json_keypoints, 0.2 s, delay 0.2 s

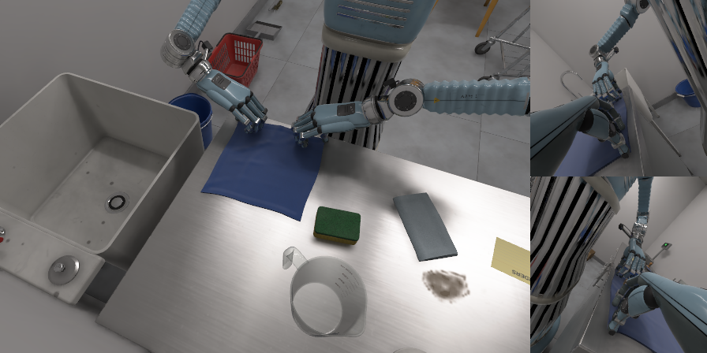R 272 -235 378, 0 4 -100, 10 99 4, 35, tips 16 63 127, 25 115 127, 6 115 127, -11 116 122, -28 118 106. L 259 -39 378, 1 -4 -100, -24 97 -5, 35, tips 16 -64 127, 25 -115 127, 6 -115 127, -11 -115 122, -28 -118 106. Camera 784 48 1011, -48 -22 -85, -39 92 -2
{"right": {"points": [271.8, -240.7, 497.4, 269.3, -262.7, 376.3, 274.9, -207.9, 378.8], "thumb": [16.0, 63.2, 126.9], "index": [24.8, 114.7, 127.5], "middle": [6.5, 114.9, 127.4], "ring": [-11.3, 115.9, 122.4], "little": [-27.8, 118.2, 106.2]}, "left": {"points": [257.1, -34.0, 497.7, 252.2, -12.9, 376.5, 265.6, -65.9, 379.1], "thumb": [16.1, -63.5, 126.8], "index": [24.7, -114.6, 127.1], "middle": [6.4, -114.9, 127.2], "ring": [-11.2, -115.4, 122.4], "little": [-27.6, -118.3, 106.3]}}

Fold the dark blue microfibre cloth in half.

{"right": {"points": [272.5, -236.5, 494.9, 270.5, -251.1, 374.1, 274.6, -210.8, 376.0], "thumb": [16.0, 71.0, 127.3], "index": [24.9, 106.7, 127.4], "middle": [6.5, 106.6, 127.4], "ring": [-11.3, 107.1, 122.4], "little": [-27.8, 109.2, 106.2]}, "left": {"points": [258.5, -38.1, 495.2, 255.1, -24.1, 374.4, 265.0, -62.9, 376.2], "thumb": [16.1, -71.3, 126.2], "index": [24.8, -106.5, 127.2], "middle": [6.4, -106.7, 127.3], "ring": [-11.2, -106.5, 122.4], "little": [-27.7, -109.4, 106.3]}}
